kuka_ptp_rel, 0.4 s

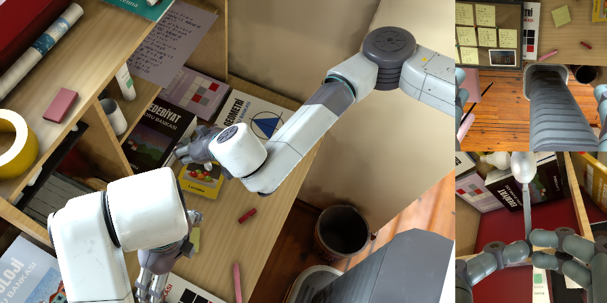R joints 77 25 -89 100 37 -91 5, 647 -86 386, 60 -23 -77, 35 94 0, 0, tips 0 -10 129, 12 7 131, -12 7 130. L joints 99 41 -78 86 -85 107 -44, 513 180 549, 0 0 -100, 0 -100 0, 126, tips 0 75 145, 12 -74 147, -12 -74 147. Torso joints 408. Camera 380 273 1192, 20 -42 -89, -89 -45 1

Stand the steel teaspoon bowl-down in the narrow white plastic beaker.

R: PTP_REL {A1 3.57, A2 4.12, A3 1.13, A4 0.18, A5 -2.04, A6 12.33, A7 -14.18}
R: GRIP(0.0)
